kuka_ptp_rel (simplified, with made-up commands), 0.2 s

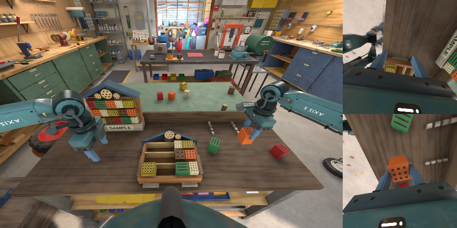R joints 75 61 -78 94 -98 89 -61, 479 -350 173, 1 0 -100, 100 5 1, 48. L joints 92 67 -97 122 -92 85 -33, 378 270 191, 1 0 -100, 100 2 1, 65. Torso joints 468. Base. Head 0 40. Camera 115 0 585, 77 0 -64, 0 -100 0

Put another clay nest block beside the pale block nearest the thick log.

R: PTP_REL {A1 0.11, A2 -4.61, A3 -0.09, A4 2.91, A5 -1.40, A6 0.96, A7 7.36}
R: GRIP(38.0)
L: PTP_REL {A1 0.00, A2 0.21, A3 0.02, A4 0.09, A5 0.01, A6 0.03, A7 -0.12}
